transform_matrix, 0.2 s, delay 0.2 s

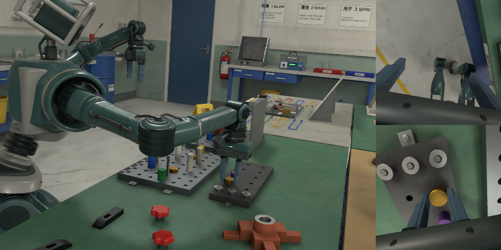R 452 -448 44, -1 0 -100, -57 82 1, 31. L 425 225 263, 0 0 -100, 0 -100 0, 110. Base. Camera -242 -1299 467, 51 82 -24, 85 -52 7
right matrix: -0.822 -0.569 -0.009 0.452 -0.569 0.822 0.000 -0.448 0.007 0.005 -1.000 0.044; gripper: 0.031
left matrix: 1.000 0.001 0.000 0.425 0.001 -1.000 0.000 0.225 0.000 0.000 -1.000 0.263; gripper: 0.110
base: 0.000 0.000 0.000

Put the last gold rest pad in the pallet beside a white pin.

right matrix: -0.822 -0.570 -0.004 0.454 -0.570 0.822 0.003 -0.436 0.001 0.005 -1.000 0.079; gripper: 0.000
left matrix: 1.000 0.000 0.000 0.425 0.000 -1.000 -0.001 0.225 0.000 0.001 -1.000 0.263
